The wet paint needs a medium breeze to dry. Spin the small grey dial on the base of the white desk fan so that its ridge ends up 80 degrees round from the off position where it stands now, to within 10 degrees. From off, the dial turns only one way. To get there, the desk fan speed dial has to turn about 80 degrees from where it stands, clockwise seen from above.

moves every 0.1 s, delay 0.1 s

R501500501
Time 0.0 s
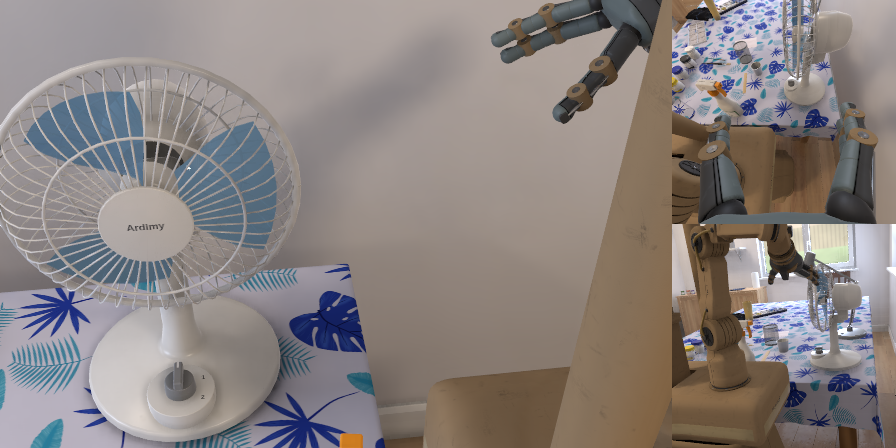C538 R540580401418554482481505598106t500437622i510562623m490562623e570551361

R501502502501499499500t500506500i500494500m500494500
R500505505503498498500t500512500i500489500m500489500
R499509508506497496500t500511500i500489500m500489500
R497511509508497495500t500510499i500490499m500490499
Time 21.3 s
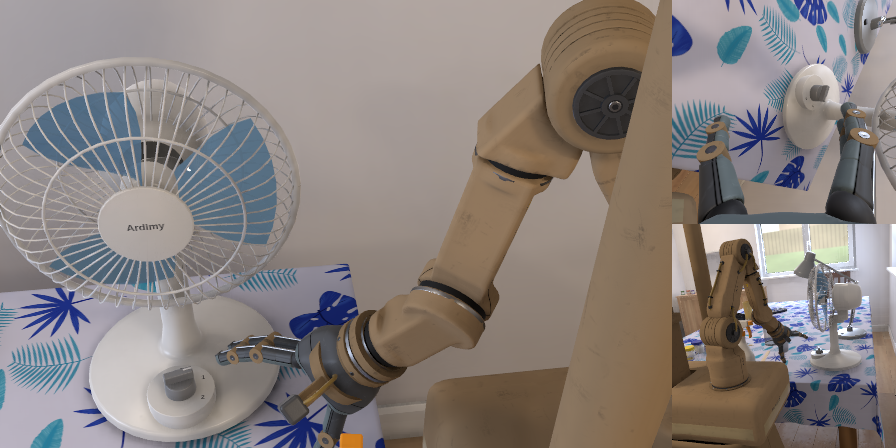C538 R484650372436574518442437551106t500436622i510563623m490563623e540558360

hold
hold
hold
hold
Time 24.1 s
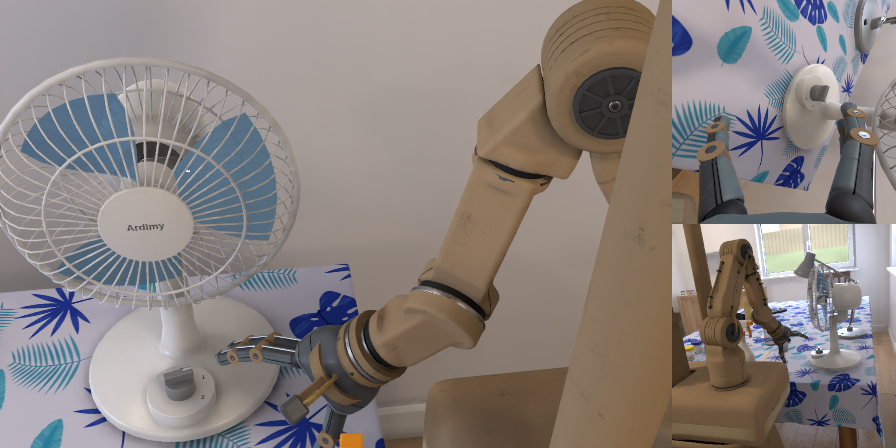C538 R484650372436574518442437551106t500436622i510563623m490563623e540558360

hold
hold
hold
hold
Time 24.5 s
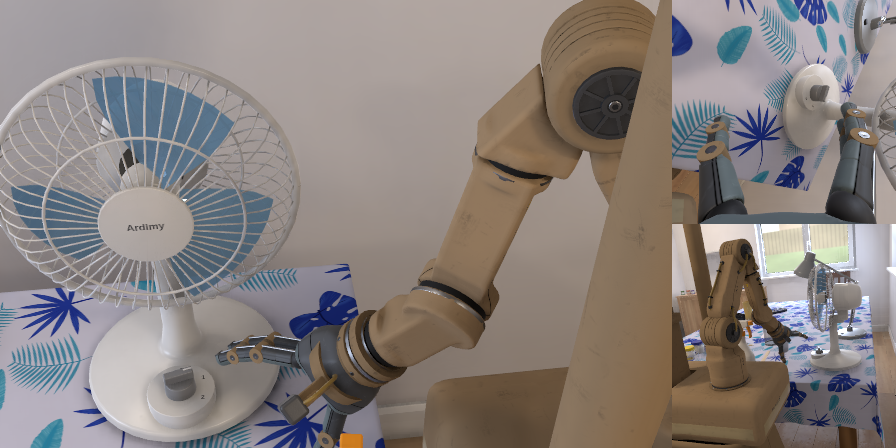C538 R484650372436574518442437551106t500436622i510563623m490563623e540558360

hold
hold
hold
hold
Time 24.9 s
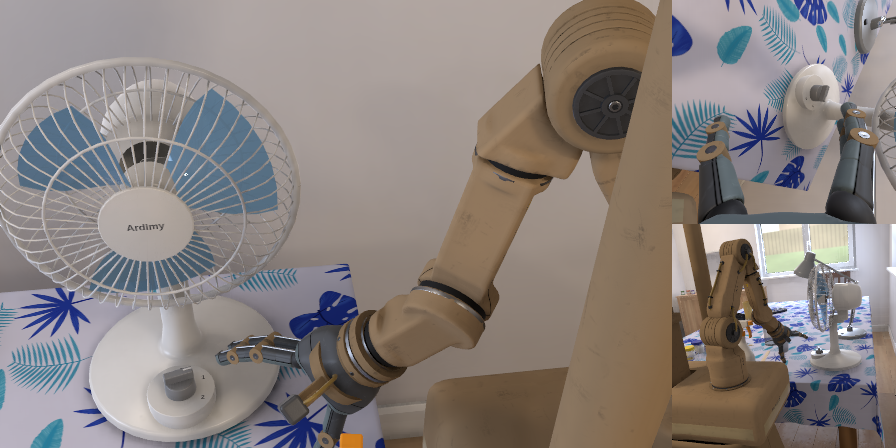C538 R484650372436574518442437551106t500436622i510563623m490563623e540558360

hold
hold
hold
hold
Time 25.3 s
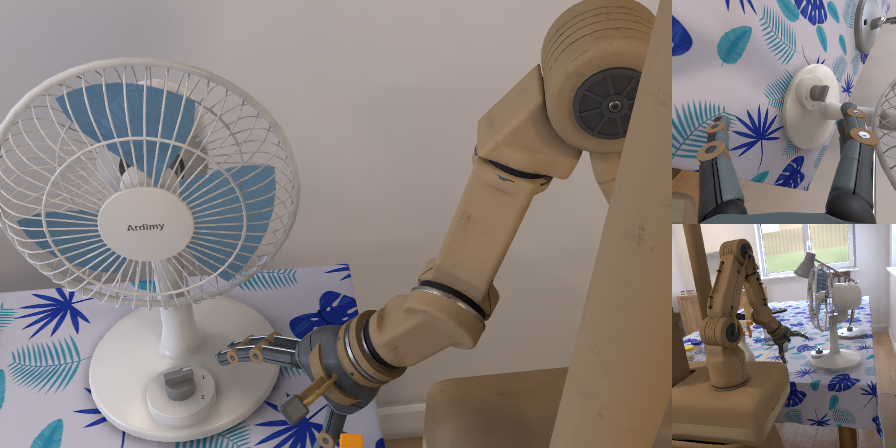C538 R484650372436574518442437551106t500436622i510563623m490563623e540558360

hold
hold
hold
hold
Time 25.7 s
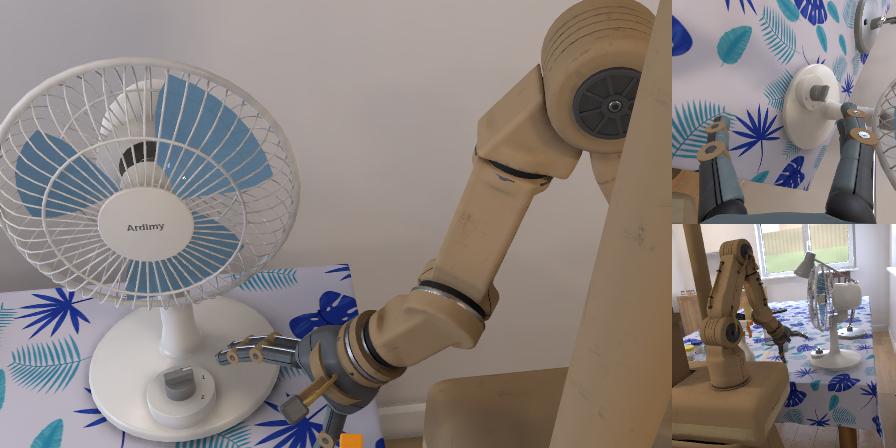C538 R484650372436574518442437551106t500436622i510563623m490563623e540558360

hold
hold
hold
hold
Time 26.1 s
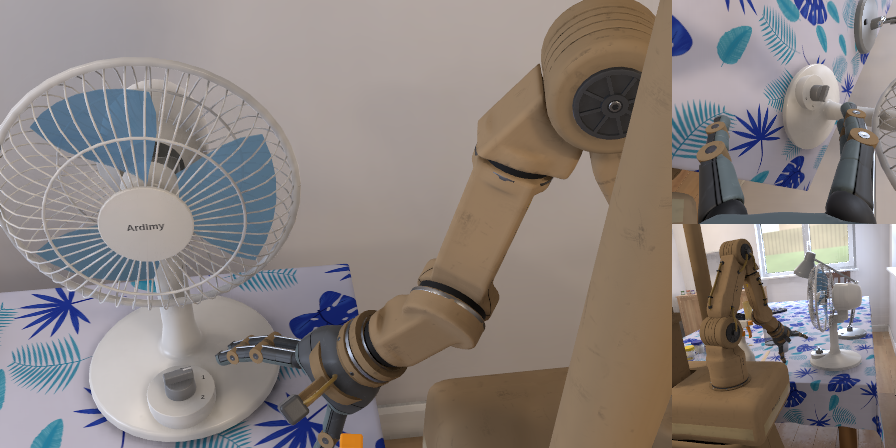C538 R484650372436574518442437551106t500436622i510563623m490563623e540558360

hold
hold
hold
hold
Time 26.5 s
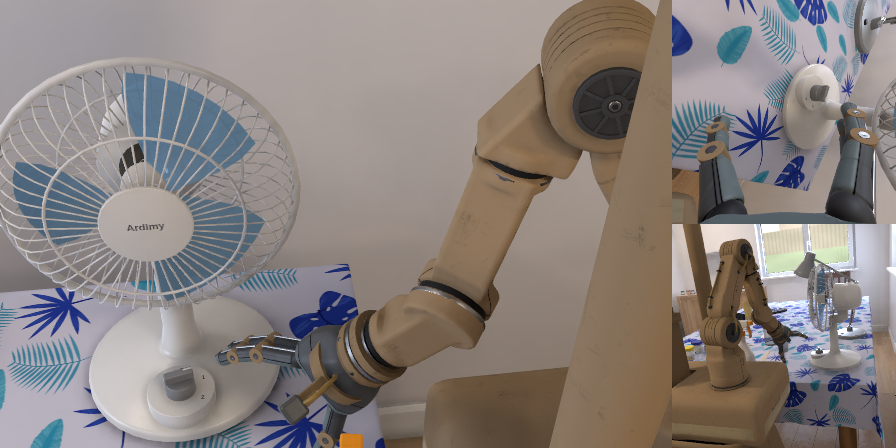C538 R484650372436574518442437551106t500436622i510563623m490563623e540558360

hold
hold
hold
hold
